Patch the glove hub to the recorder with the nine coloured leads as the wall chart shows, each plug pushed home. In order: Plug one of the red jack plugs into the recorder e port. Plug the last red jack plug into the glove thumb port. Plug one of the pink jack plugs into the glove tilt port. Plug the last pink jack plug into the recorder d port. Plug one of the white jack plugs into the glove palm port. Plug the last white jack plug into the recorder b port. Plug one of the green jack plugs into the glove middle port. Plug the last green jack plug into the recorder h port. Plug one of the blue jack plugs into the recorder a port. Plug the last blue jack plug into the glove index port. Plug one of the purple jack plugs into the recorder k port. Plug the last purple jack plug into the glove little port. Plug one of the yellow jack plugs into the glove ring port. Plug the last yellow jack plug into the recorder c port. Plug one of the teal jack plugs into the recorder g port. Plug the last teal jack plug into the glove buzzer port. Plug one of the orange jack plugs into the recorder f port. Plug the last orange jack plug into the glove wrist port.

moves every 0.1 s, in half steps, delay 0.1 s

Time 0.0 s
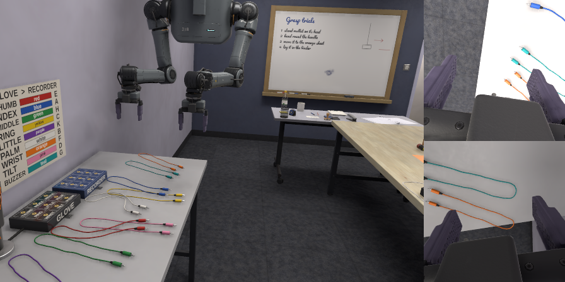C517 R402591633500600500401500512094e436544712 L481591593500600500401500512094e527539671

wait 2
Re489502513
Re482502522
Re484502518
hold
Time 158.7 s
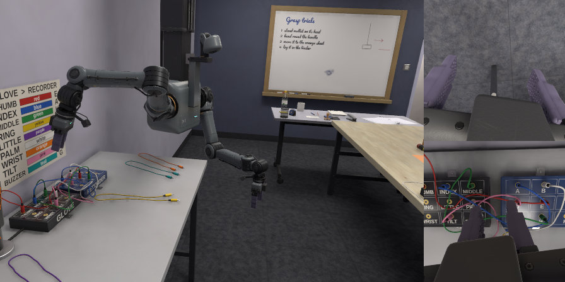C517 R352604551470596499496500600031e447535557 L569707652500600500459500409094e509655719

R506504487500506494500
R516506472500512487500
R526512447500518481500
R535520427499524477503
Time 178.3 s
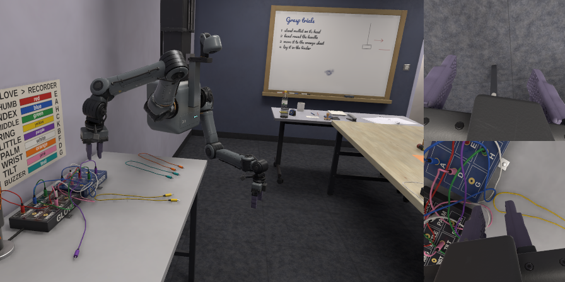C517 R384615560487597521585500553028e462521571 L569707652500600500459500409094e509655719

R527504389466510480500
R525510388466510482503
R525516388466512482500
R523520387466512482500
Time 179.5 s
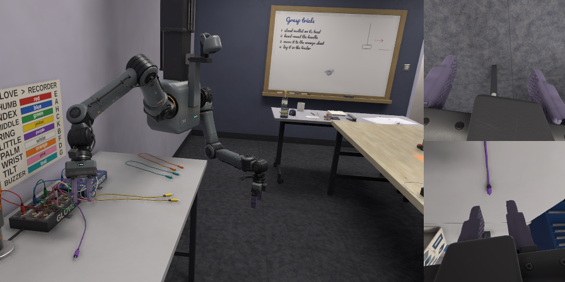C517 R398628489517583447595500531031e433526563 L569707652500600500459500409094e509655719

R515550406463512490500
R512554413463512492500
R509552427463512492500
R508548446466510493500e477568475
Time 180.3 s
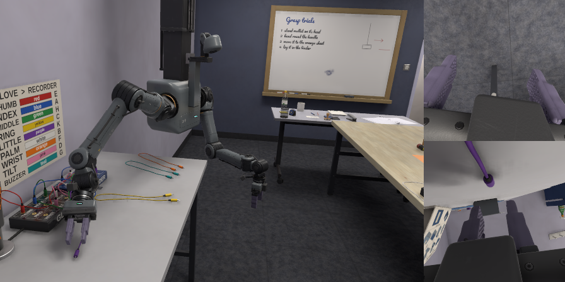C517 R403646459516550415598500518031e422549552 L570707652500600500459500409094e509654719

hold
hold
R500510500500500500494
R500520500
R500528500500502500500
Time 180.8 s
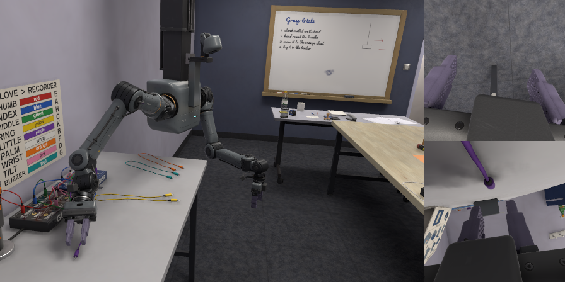C517 R403647459515550415598500518031e421550551 L569707652500600500459500409094e509654719

R500530500
R500524500500502500500
R499516502
hold
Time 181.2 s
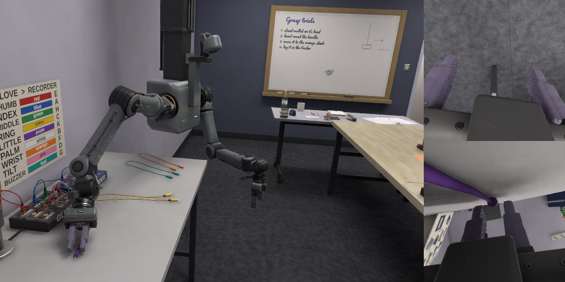C517 R403653459514550415599500517025e419554551 L569707652500600500459500409094e509654719

hold
R501500498500500500474
hold
hold
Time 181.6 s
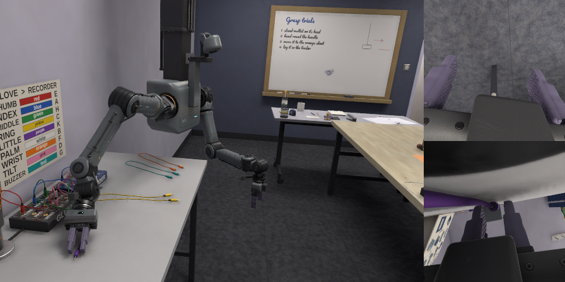C517 R403654459514550414599500516025e418555551 L569707652500600500459500409094e509654719

hold
hold
hold
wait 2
R499488502504500501500
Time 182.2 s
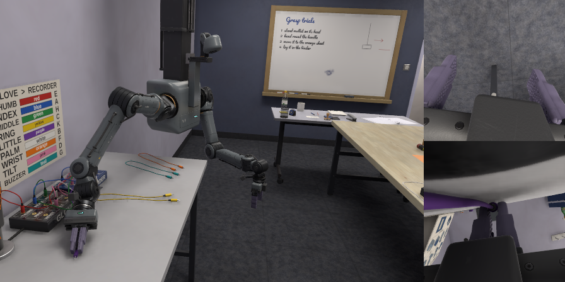C517 R403654459514550415599500516010e418555551 L569707652500600500459500409094e509654719

R499476504508500501500
R495460509518498502500
R489448515528496505500
R480440523534494507500
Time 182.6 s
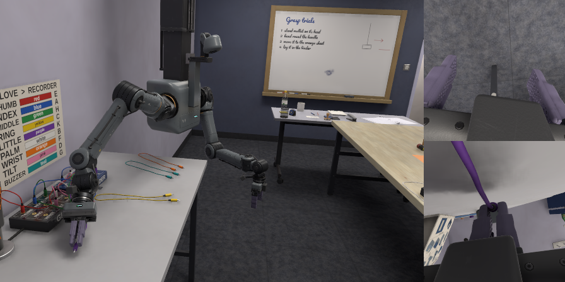C517 R402648461514558420598500517010e422549552 L569707652500600500459500409094e509654719

R475440532535494508500
R468444538535494508500
R465448541535494508500
R462450544535494508500
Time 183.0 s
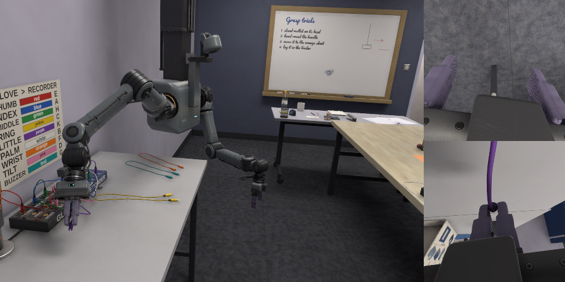C517 R396635468513578438598500522010e430539555 L569707652500600500459500409094e509654719

R460454546535494508500e487480513
R456456549535494508500
R453460552535494509500
R450464555535494509500
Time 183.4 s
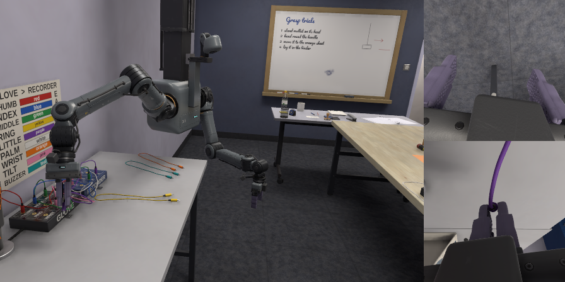C517 R387624479510592461597500526010e428535557 L569707652500600500459500409094e509655719

R449468557535494509500
R449474559535494509500
R446478560535494509500
R444486561534494511500
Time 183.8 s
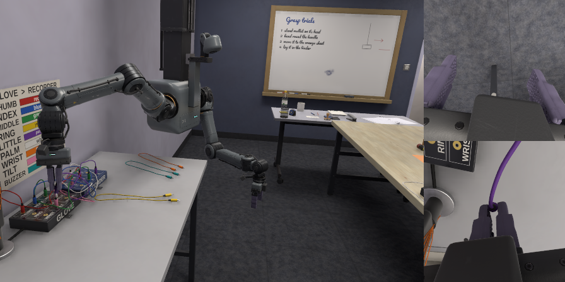C517 R376617491504599486595500530010e422534558 L569707652500600500459500409094e509655719

R444494561534496511500
R446506562534496511500
R446518560534494511500
R451532553534494511500
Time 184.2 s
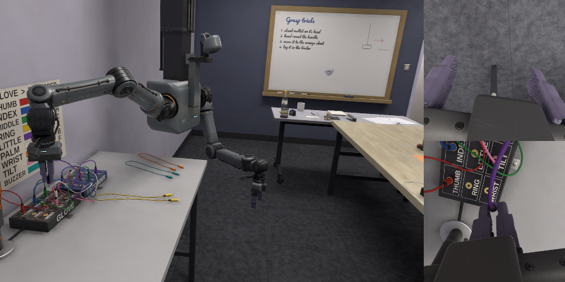C517 R365616503497600509594500533010e414538559 L569707652500600500459500409094e509655719

R459546547534494513500
R468558538532494513500
R477564526530494512500
R484560516526496511500e492554485
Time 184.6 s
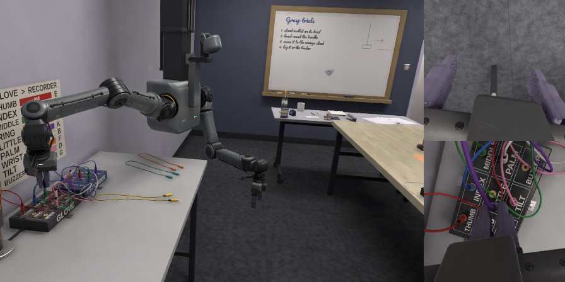C517 R355628514486592536592499538010e408548556 L569707652500600500459500409094e509655719

R491550509518498508500
R497536503509498505500
R497522501
R500508500
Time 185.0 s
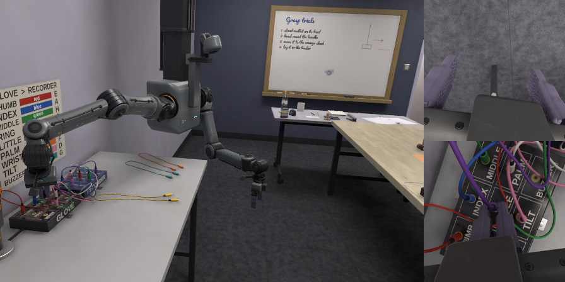C517 R353638516480586546592500540010e406558554 L569707652500600500459500409094e509655719

hold
hold
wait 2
R501500492
R501500485
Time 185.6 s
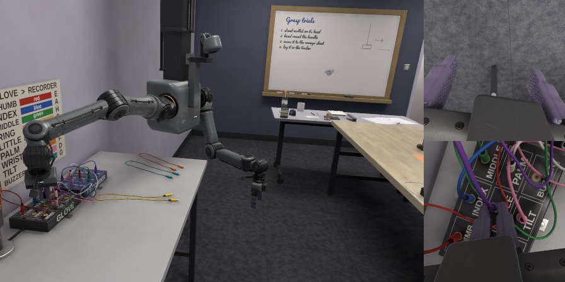C517 R353638516480587546592500540010e407559553 L569707652500600500459500409094e509655719

R499508489e498504499
R499514497
R500512500
R499506504
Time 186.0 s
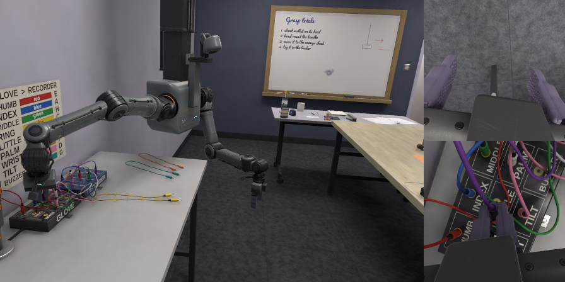C517 R353640514480587546592500540010e406560553 L569707652500600500459500409094e509655719

R501504522
R505502542
R506500551
R508498547
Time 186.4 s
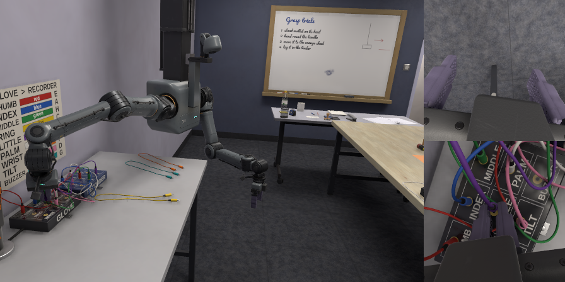C517 R353641519480587546592500540010e411559552 L569707652500600500459500409094e509655719

R503496509
R497494472
R493496458
R494498460
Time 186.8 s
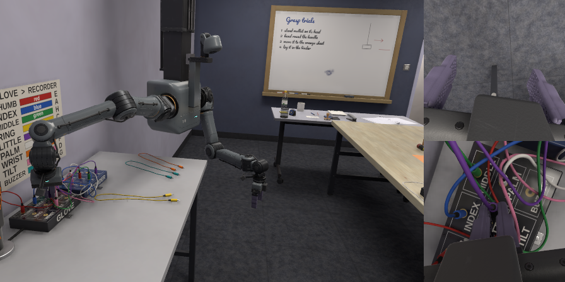C517 R354640522480587546592500540010e413558551 L570707652500600500459500409094e509655719

R497500476
hold
hold
hold
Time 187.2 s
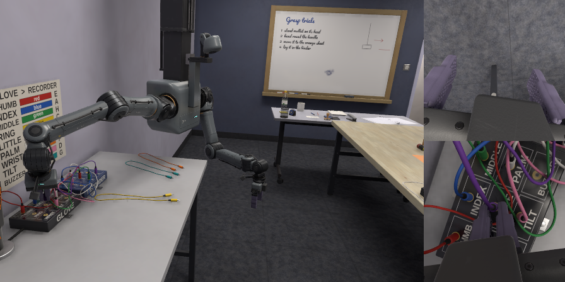C517 R353640516481587546592500540010e407560553 L569707652500600500459500409094e509655719

R498500499
R498502499
R500504500
R500504500
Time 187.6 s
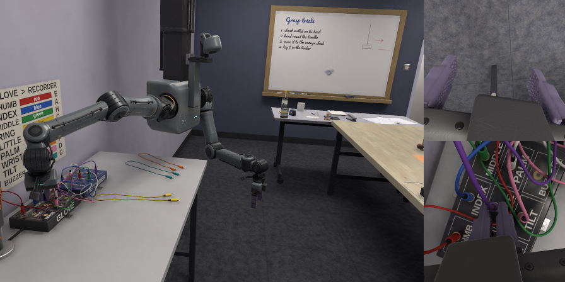C517 R353640516480587546592500540010e407560553 L569707652500600500459500409094e509655719

R500506500
R500508500
R500506500
hold
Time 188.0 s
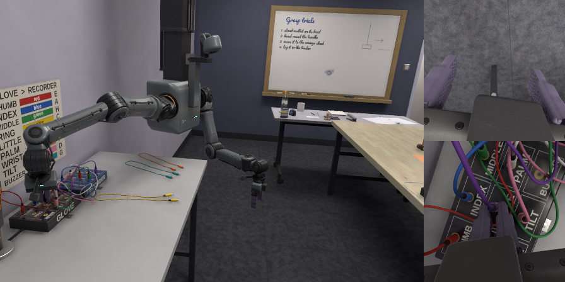C517 R353641516480587546592500540010e406561553 L569707652500600500459500409094e509655719

R500502500
hold
R500502500
R500506500
R500512500
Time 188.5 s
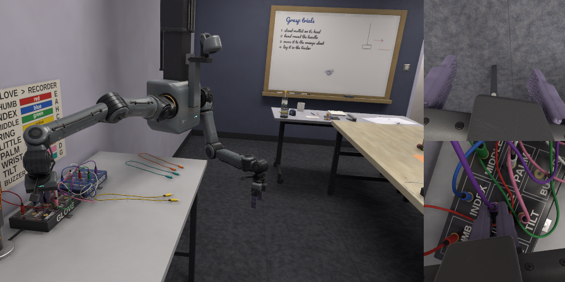C517 R353642516480587546592500540010e406561553 L569707652500600500459500409094e509655719

R500516500
R502518501498500499500
R502518501
R504520501497500497500
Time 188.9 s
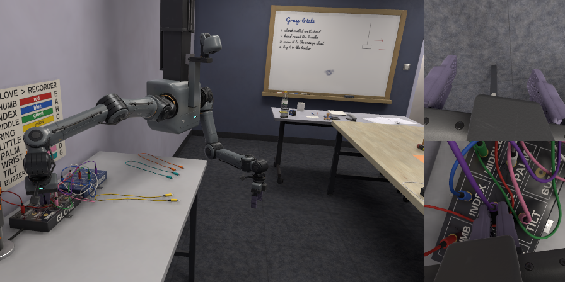C517 R353643516480586546592500540010e406563553 L569707652500600500459500409094e509655719

R504520501
hold
hold
R502508501
R502504501498500499512
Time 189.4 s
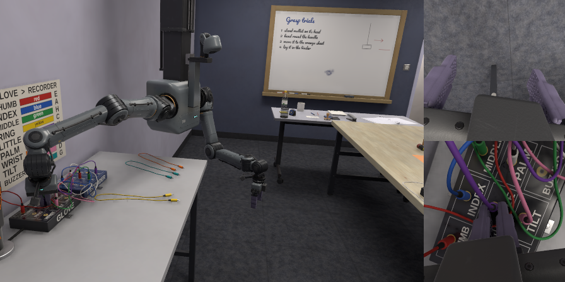C517 R353645516480586546592500540010e406564553 L569707651500600500459500409094e509655719

hold
R500504500
hold
R500498500
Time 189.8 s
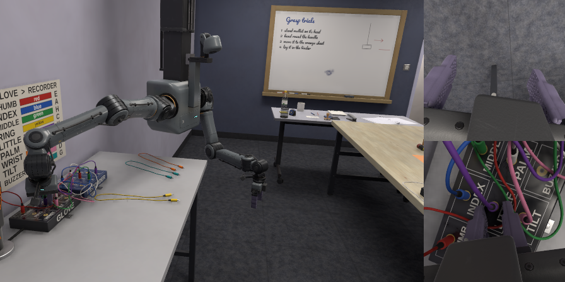C517 R353645516480587546592500540022e406564553 L569707652500600500459500409094e509655719

R500486500
R501470498502500501500
R508448494
R515432494498498499500
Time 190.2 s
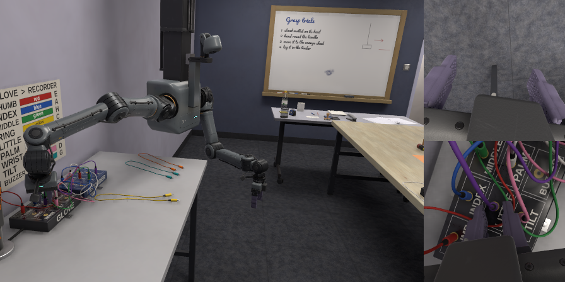C517 R354640516480586546592499540022e406561553 L569707652500600500459500409094e509655719

R525426496491494497500
R536428499485488493503
R551434504482482490500e591436499
R563444508479478487504e608436504
